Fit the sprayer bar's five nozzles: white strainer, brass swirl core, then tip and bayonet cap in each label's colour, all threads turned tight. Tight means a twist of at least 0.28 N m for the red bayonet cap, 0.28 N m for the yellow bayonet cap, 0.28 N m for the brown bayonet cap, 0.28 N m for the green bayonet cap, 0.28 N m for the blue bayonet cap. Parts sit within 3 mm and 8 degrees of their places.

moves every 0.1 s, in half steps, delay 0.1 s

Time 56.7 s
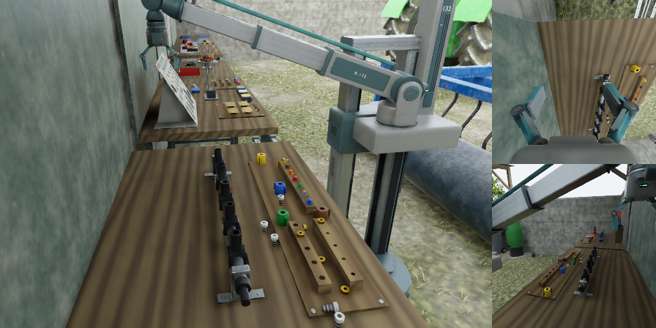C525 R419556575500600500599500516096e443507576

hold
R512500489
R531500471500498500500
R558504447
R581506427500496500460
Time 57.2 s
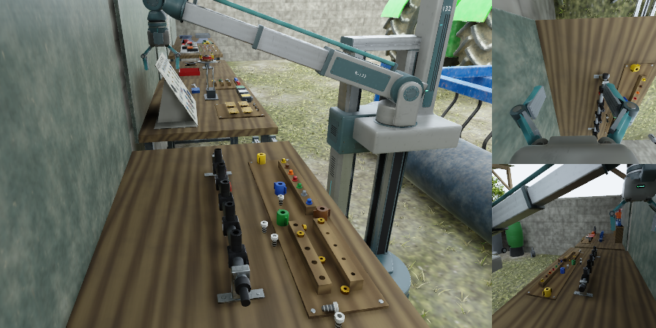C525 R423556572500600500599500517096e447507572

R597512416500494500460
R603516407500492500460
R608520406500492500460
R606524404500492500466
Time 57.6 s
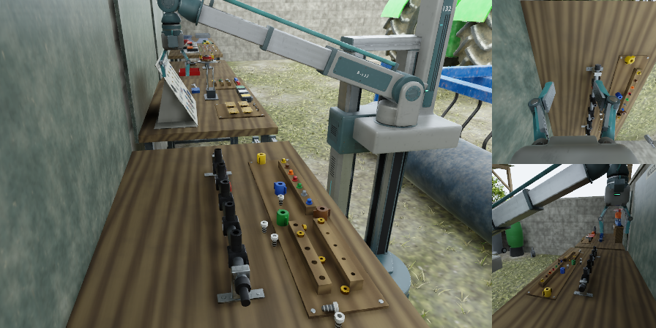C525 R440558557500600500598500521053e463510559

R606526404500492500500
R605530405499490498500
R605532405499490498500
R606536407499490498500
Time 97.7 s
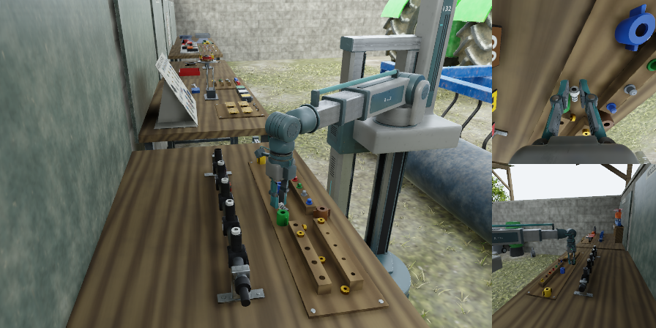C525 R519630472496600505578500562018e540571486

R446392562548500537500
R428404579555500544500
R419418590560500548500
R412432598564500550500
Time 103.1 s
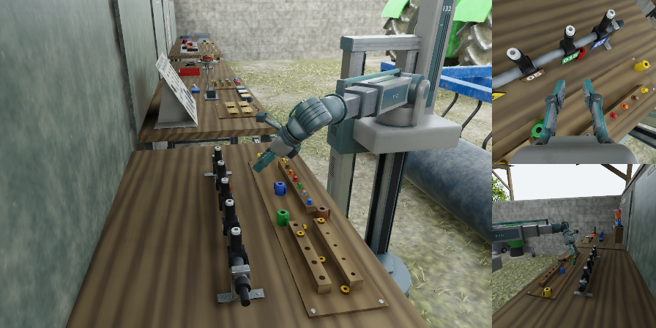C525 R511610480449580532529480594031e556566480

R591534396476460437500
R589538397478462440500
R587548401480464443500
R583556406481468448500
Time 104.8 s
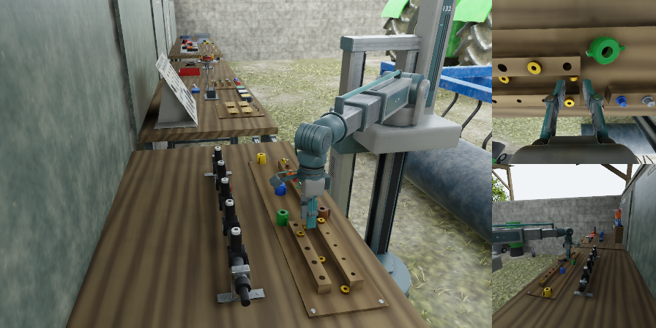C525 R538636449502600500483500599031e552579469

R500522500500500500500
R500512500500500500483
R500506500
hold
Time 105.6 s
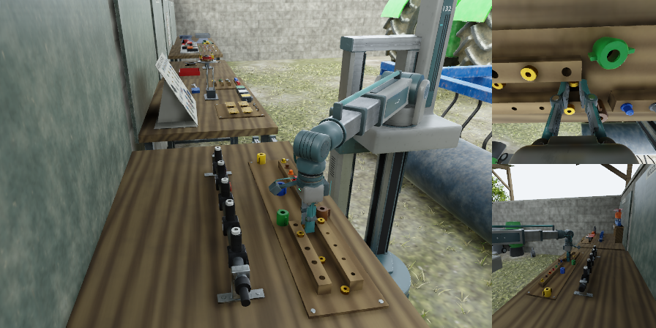C525 R538638449502600500483500599018e552581468

R489420515486512490500
R476404532477524482500
R457404554466534472500
R442412571459542465500
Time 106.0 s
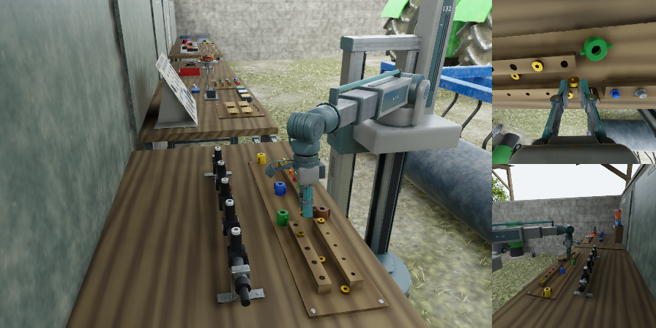C525 R534624453509599489495511599018e546569478

R433428583453546460500
R431440587450548459500
R430452585449550458500
R433460583450550459500
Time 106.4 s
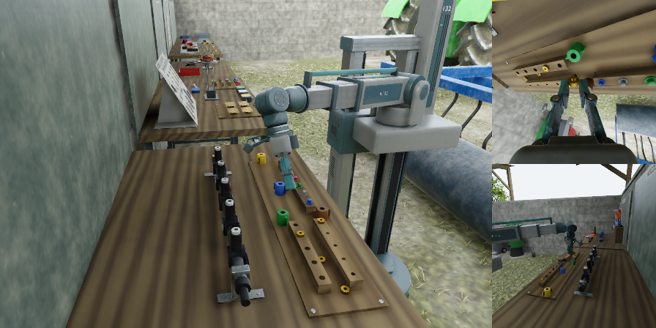C525 R523613467524588458526536590018e531565505

R432466581449550458500
R434470580450550459500
R434474580450550457500
R434476580450550457500
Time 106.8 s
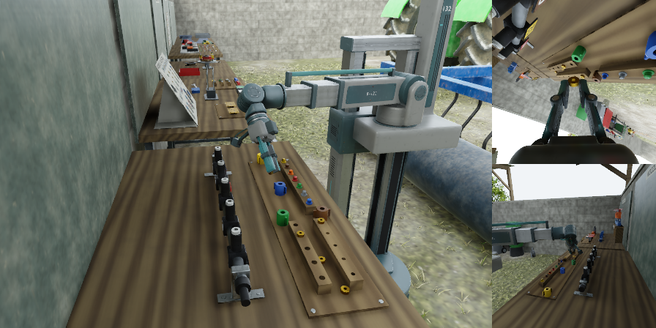C525 R512608481526565428559548565018e521572531

R433478578449550458500
R432480581450552459500
R429482583450552459500
R428484586450552459500
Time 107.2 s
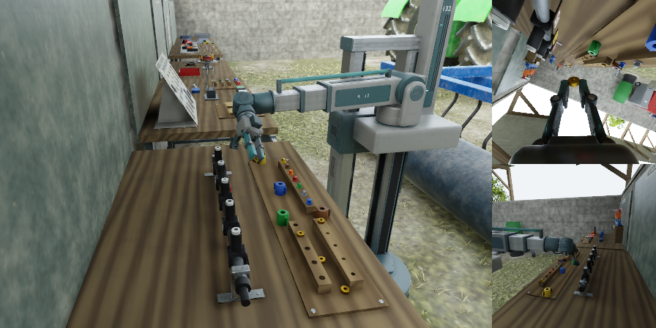C525 R501605494514535407585544529018e518583552

R423486590449550458500
R420488595449550458500
R415492602452550458500
R413496606454548461500
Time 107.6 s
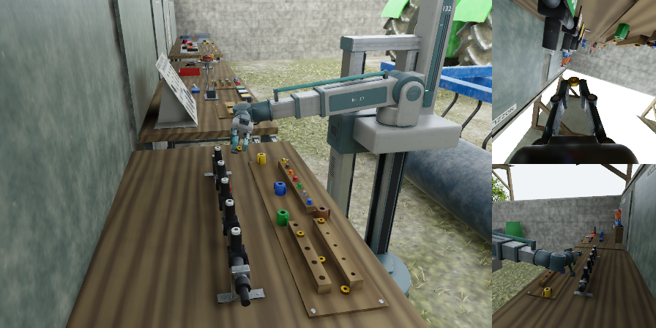C525 R488602510491506401597525492018e518595568

R417504601459542465500
R426510590466534472500
R445520568476524480500
R465524544485516489500
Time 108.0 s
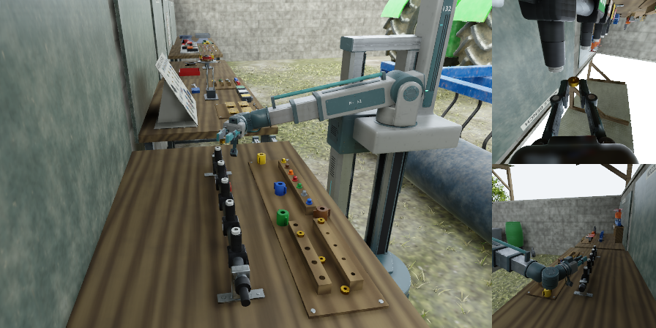C525 R475604525469489405595504469018e517604579

R483522521493508493500
hold
hold
hold
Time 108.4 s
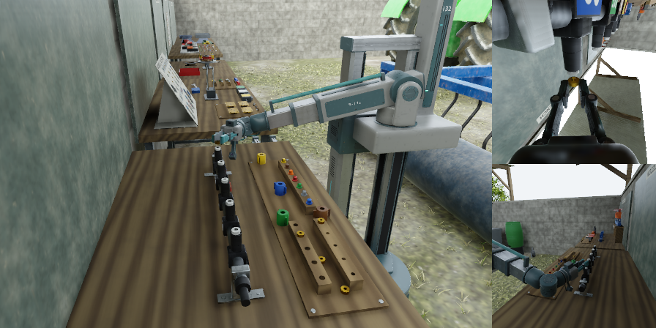C525 R473606528466487407594500465018e517608581

R500500500
hold
R500502500
R500506500
R500510500
R500512500
R500512500
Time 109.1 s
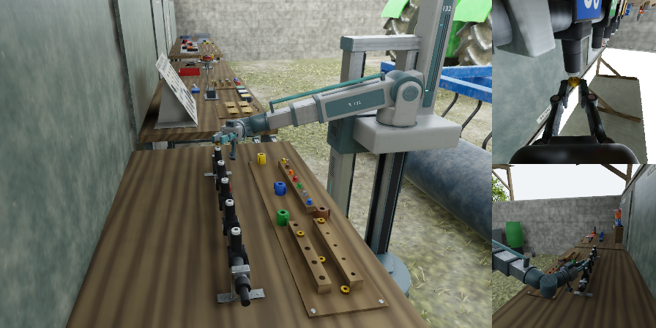C525 R473607528466487407594500465018e517609581

R500512500
R500510500
R500510500
hold
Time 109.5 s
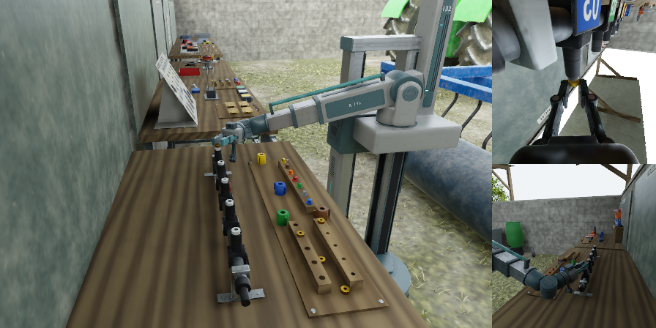C525 R473609528466487407594500465018e517610581

hold
hold
R500502500500500500513
hold
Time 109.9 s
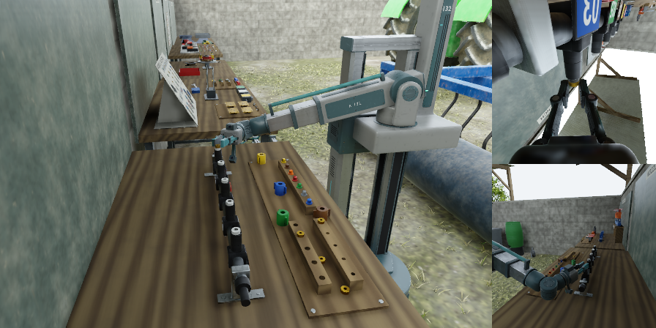C525 R473610528466487407594500465018e517611581

hold
hold
hold
hold
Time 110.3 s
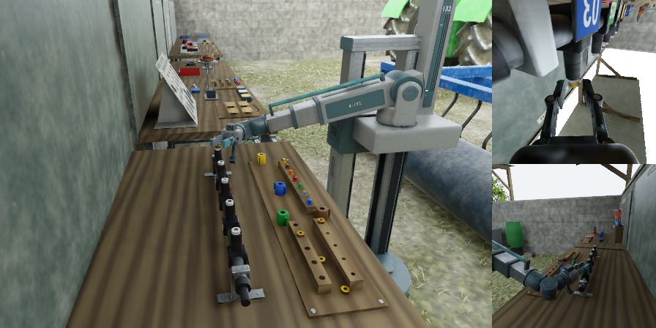C525 R473610528466487407594500465031e517611581

R501490497
R504472492501498502500
R516462474506494505500
R532466448512488511503
R551478419521482517500
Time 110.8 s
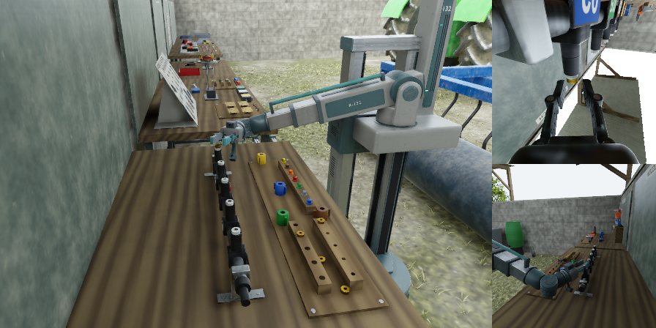C525 R474606526468488406594502467031e517606578

R565488397528474522500
R573494384534468528500
R577498379537462533500
R577502379541458535500
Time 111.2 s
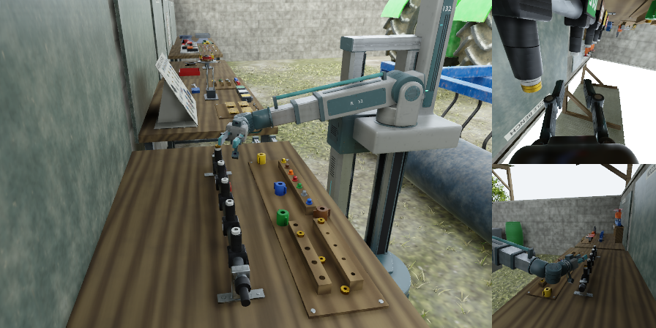C525 R485604509482500402597518483034e519598565

R577506379545454537500
R578510380547452540500
R576512382550450541500
R576514384551450542500
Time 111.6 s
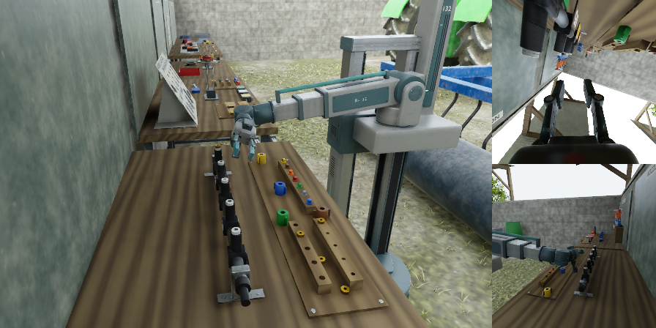C525 R498605489506525403591539515034e519587547

R572516387551450542500
R572518389551448542500
R569520389551448542500
R569520389551448542500
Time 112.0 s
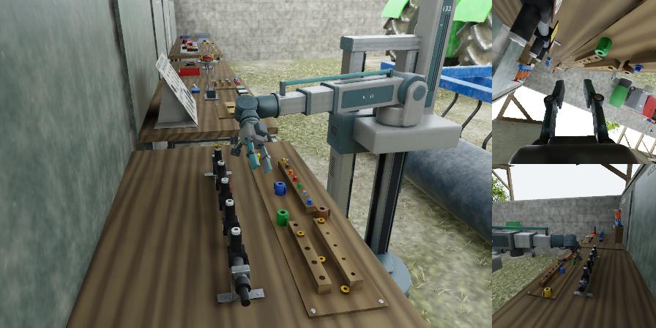C525 R510607470522555419570549552034e520575522

R569522389551450542500
R569524389551450542500
R571528388551450542500
R571534388548452542500
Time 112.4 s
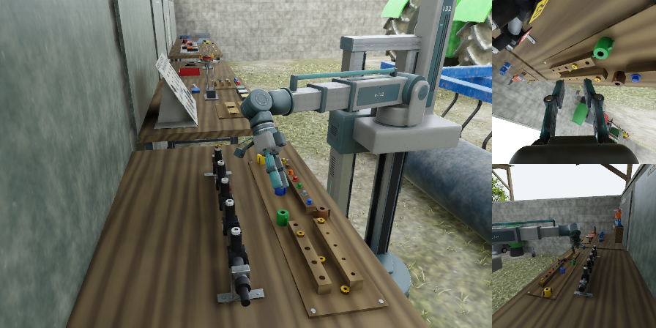C525 R521611451525581447538542582034e528566492

R571538388547454540500
R567542390543456538500
R566548391541458535500
R561560399536464531500
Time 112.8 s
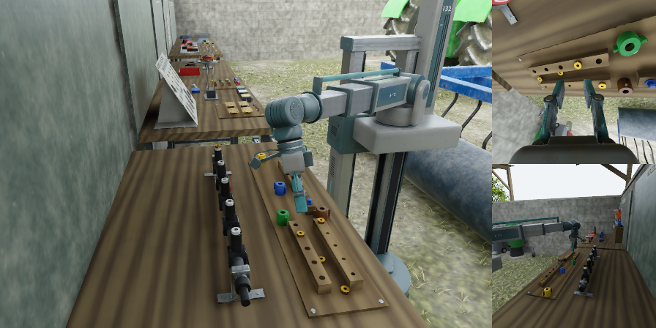C525 R533618432515596477506522597034e542565460

R552570410533468526500
R540574431525476522500
R524570457517482515500
R514554478510490508500
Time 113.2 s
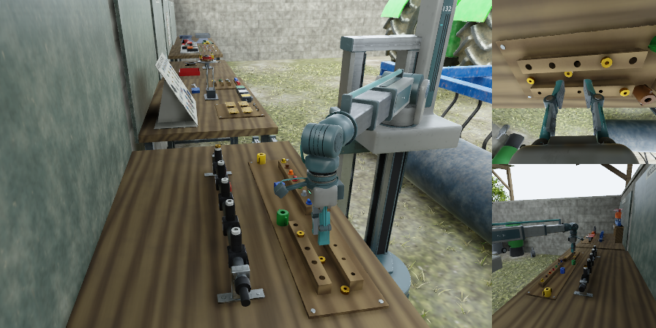C525 R541629418503600497487504599034e554574440

R505532494
R502514499501498502500
hold
hold
